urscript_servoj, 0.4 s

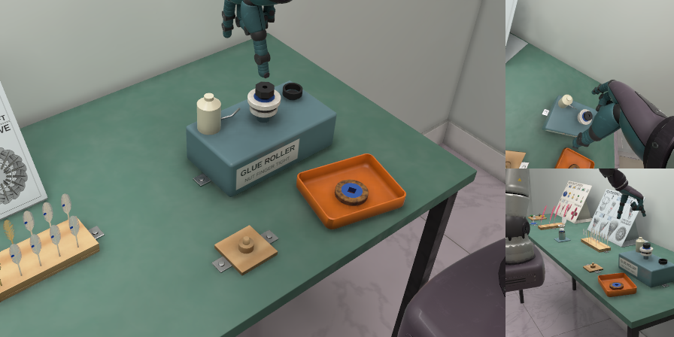R joints -54 22 -47 100 12 28 8, 572 128 256, 0 1 -100, 100 -5 0, 71, tips 15 -12 123, 15 105 124, 6 44 74, -10 40 66, -21 39 59. Torso joints 630. Camera -166 581 791, 63 -41 -66, -51 -86 4
servoj([-0.9371, 0.3876, -0.8131, 1.7485, 0.2162, 0.4896, 0.1477])
rq_move(65)
set_thumb([0.015, -0.012, 0.123])
set_index([0.015, 0.105, 0.124])
set_middle([0.006, 0.044, 0.074])
set_ring([-0.010, 0.040, 0.066])
set_little([-0.021, 0.039, 0.059])
set_torso([0.630])

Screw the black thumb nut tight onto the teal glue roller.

servoj([-1.1998, 0.3878, -0.9418, 1.7403, 0.1026, 0.5589, 0.3738])
rq_move(66)
set_ring([-0.010, 0.040, 0.065])
